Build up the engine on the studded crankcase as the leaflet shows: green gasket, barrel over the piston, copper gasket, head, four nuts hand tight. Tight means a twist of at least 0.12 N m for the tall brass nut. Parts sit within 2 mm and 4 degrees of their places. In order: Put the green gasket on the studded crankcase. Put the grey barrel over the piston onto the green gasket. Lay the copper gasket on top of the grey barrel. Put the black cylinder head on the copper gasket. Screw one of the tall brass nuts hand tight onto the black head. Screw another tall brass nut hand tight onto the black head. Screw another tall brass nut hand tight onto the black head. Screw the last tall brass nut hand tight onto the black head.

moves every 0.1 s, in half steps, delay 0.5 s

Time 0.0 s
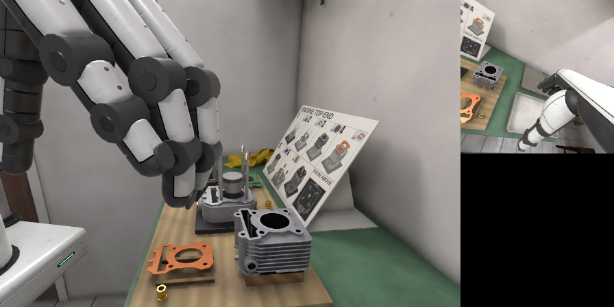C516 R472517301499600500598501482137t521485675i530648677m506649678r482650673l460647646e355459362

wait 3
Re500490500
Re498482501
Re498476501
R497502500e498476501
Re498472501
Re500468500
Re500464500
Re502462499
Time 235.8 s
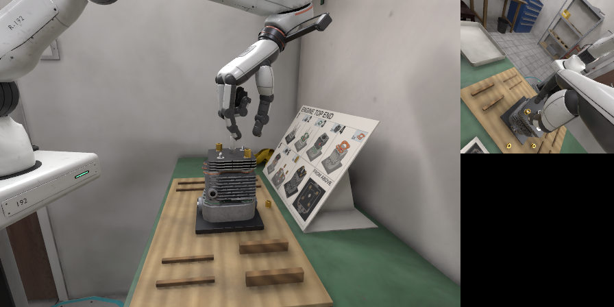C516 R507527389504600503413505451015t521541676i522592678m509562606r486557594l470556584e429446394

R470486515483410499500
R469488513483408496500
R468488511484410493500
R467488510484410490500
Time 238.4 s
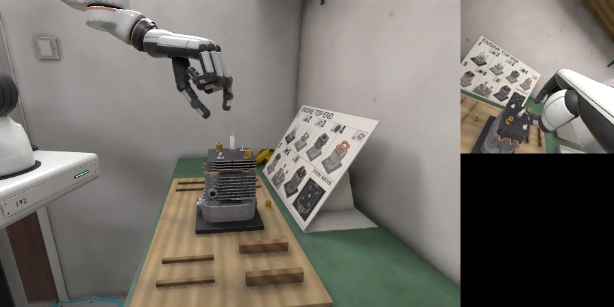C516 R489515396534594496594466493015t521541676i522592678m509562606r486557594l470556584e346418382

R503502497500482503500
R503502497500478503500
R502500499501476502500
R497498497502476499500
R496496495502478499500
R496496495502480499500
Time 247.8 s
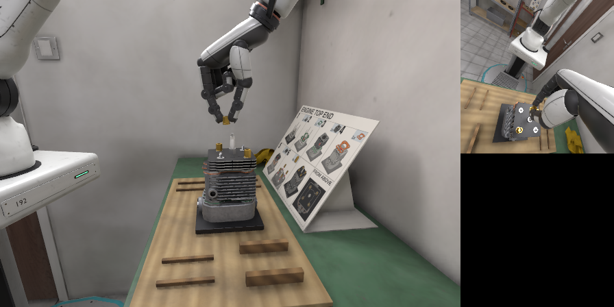C516 R495520389502600501403502524000t522551676i523581678m509565589r486561579l469560572e425441385

hold
hold
R499506498
R499512498
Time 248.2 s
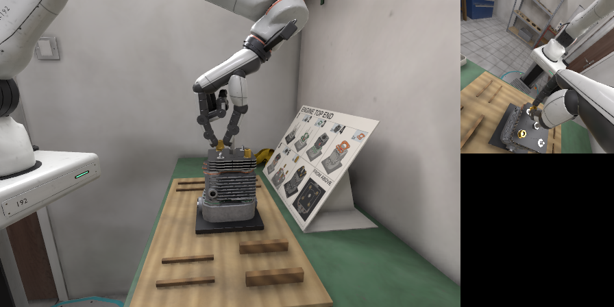C516 R492533388500600500400500496000t522551676i523581678m509565589r486561579l469560572e426442388

R497514500
R497510500
R497508500
R499508498
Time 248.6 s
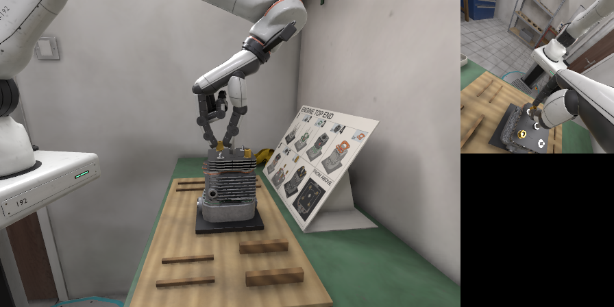C516 R492533388500600500400500496000t522551676i523581678m509565589r486561579l469560572e426442389

hold
R497500497
hold
hold
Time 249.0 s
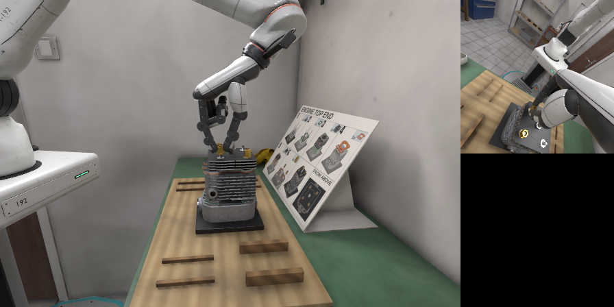C516 R492536388500600500400500496000t522551676i523581678m509565589r486561579l469560572e426443389

R497500497502510499500
R497500497502528499500
R497500497500556500500
R499500498500582500500
R499500498502596499500
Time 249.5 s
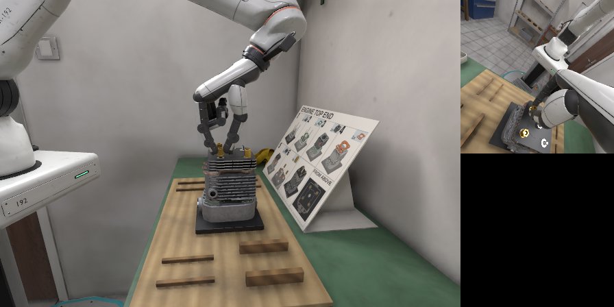C516 R492537388500600500400500496000t522551676i523580678m509565589r486561579l469560572e427443389

R497500497502596499500
R497500497503596500500
R497500497504596499500
R497500497503596497500
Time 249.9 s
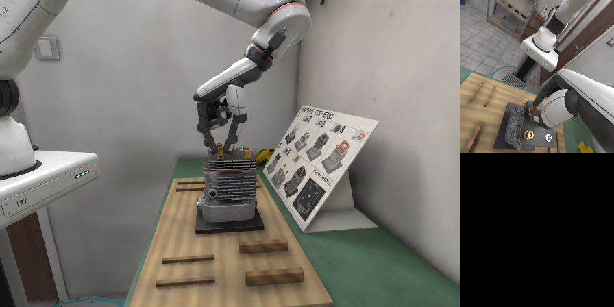C516 R493537388500600499406501535000t522551676i523580678m509565589r486561579l469560572e426442384

R497500497500596497500
R497498497500596497500
R497498497502588496500
R496500498502558496500
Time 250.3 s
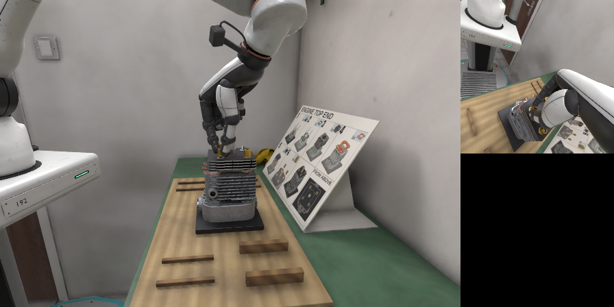C516 R493537388499600499453500588000t522551676i523580678m509565589r486561579l469560572e418435377

hold
hold
hold
R497500497500498500500t502507499i501493498
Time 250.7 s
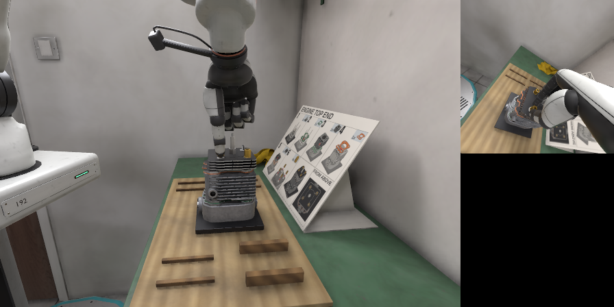C516 R493537388499600499513501599000t522551676i523580678m509565589r486561579l469560572e406428375

R497500497500496500500t499500500i500499500
R497500497500486500500t500499500i500501500
R497500497500468500500t500498500i500501500
R497500500500434500500t500498499i500502499
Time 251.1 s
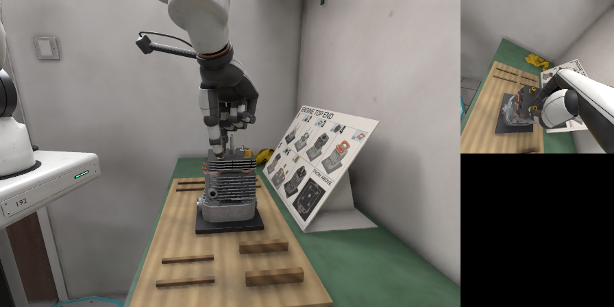C516 R493537388501600500530500595000t522551676i523580678m509565589r486561579l469560572e399424376

R497500500500406500500t500497500
R497500500498392501500t500497500i500503499
R497500500498390501500
R497500500498388501500t500499500i499503500m500500501r500500501l500500501
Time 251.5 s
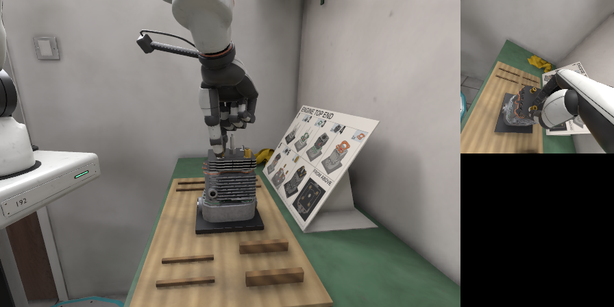C516 R493537388501600500522500598003t522549676i523583679m509565589r486561579l469560572e400425376

R499500498497388503500m500501505r500499502l500500504
R499500498497390503500t500499500m500498509r500497509l501497507
R499500498497390503500m499498511r500498506l501496508
R497498500496390501500m499499506r500496506l501497506
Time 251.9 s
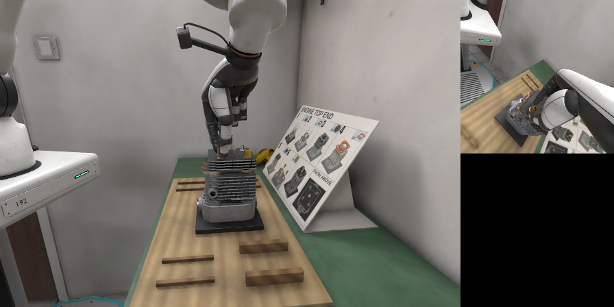C516 R493537388502600500445501584008t522546676i523586677m509565589r486561579l469560572e418436377

R497496500497400500500m499500503r500498505l500500502
R497494500497438500500i499500500m500500503l501500502
R499496498497476500500m500500503r500500503l501500502
Rm500500503r500501502
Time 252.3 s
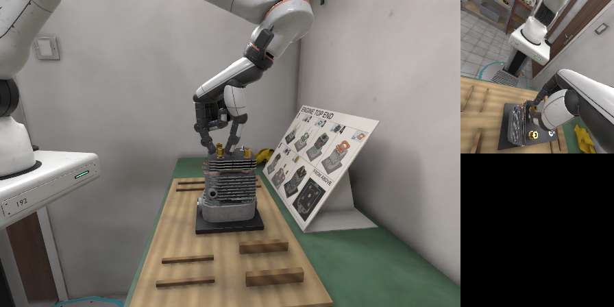C516 R493537388501600501403501525009t522546676i523588678m510563596r486559585l469558578e426442383

Rm500500503r500501502l501500502
Rt500501500i500498500m500499503r500501502
R497498500500502500500t500503500i501496500
R497498500500504500500
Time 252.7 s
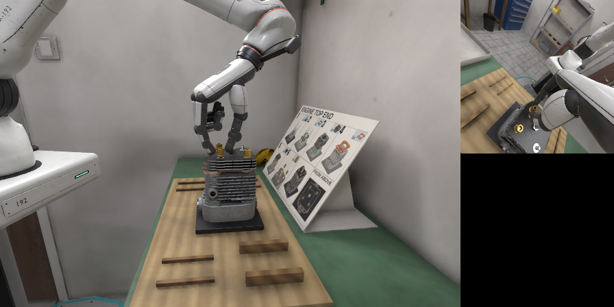C516 R493537388501600501406501466009t522545676i522588678m509562602r486556591l469556583e424440392

R497498497500508500500t499503500i500496500
R497498497500518500500t500503500
R496498498500548500500t500500501i500501500
R497498500500578500500t501507498i501493498m500500498r500500499l500500499
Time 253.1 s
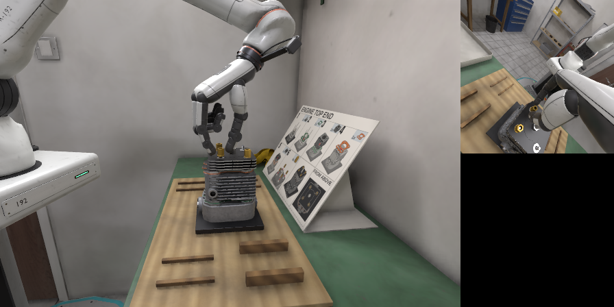C516 R493537388501600500406501466008t522546676i522587678m509562605r486557594l470556584e424441392

R497500497501594502500t502518494i503482494m500500496r500500496l500500496
R497500497503594500500t503526490i504475490m500499495
R497498497503596500500t503523492i504478491m500500495r500500496l501501496
R497498497503596497500m500500495r500500496l501501496
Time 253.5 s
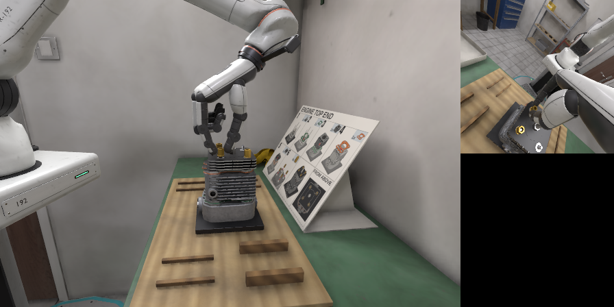C516 R493537388501600500403500478002t521549676i522583678m509561605r486557594l470556584e425441391

R497498497503596497500t503521493i504480492m500500495r500500496
R497498497503596497500t503520493i503481493m500500496r500501496l500501497
R497498497502596499500t503519493i502482493m500500496r500501496l500501497
R497498497502594499500t503518494m500500496r499501496l500501497
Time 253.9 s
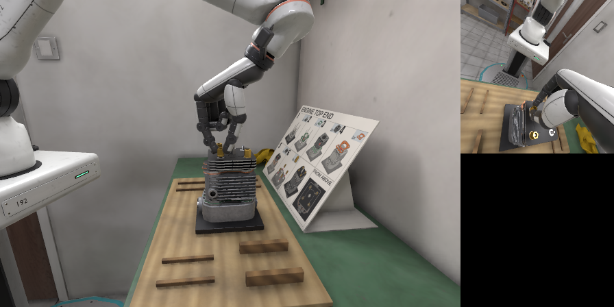C516 R493537388500600499415501553000t521551676i523580677m509561601r486557590l470556581e425441381

R497498497502594496500i503483494m500500496r499501496l500501497
R497498497502588496500t503517495i503483494m500501496l500501497
R497498497500556497500t502517495r500502498
R497498497500520497500t502516495i502484494m500502498
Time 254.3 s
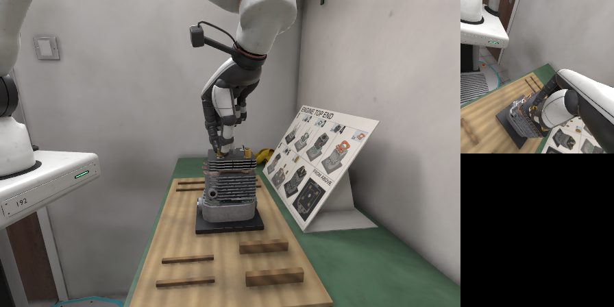C516 R493537388499600499471501596000t521551676i523580677m509562595r486558585l470558576e414432376

Rt502515495i502484494r500502499
Rt501514496i502486495m500501499r499502499
R496498498499498498500t501510497i502489497
R496498498499486498500t500503499i501496499r500499500
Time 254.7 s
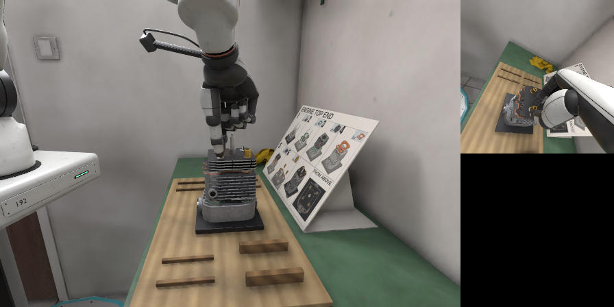C516 R493537388499600500528500596000t521551676i523581677m509563591r486558581l469559573e402425376

R499498498500470500500t500499500i500501500m500499500
R497500500500442500500t500498500
R497500500498416501500t500498500i500501500
R497500500498404501500t500498500i500502500
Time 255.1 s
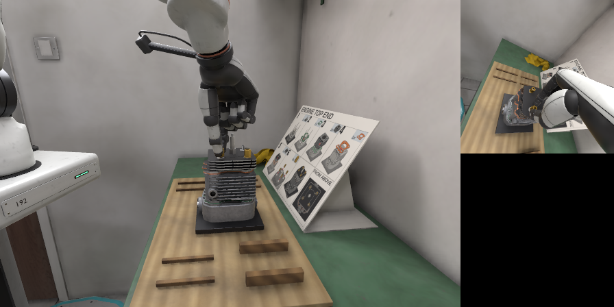C516 R493537388500600500531500595000t522551676i523581677m509564589r486561580l469559572e399424376

R497500500500402503500t500497500i500502499
R497500500500404503500
R497502500498402501500m500500502r500500502l500499501
R497502500497402503500i499502500m500500505r500499506l501498505
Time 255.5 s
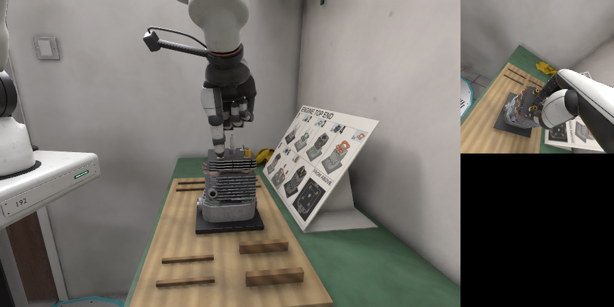C516 R493537388501600500490501599004t522549676i523584678m509563589r486559580l469559572e408429375

R498500501497404503500t500499501i499502501m500499506r500499505l500498504
R500500500498402501500m499499511r500498509l501498508
R499500498497404500500m499500507l500499505
R497500500497406500500m499501506r500499506l500500504
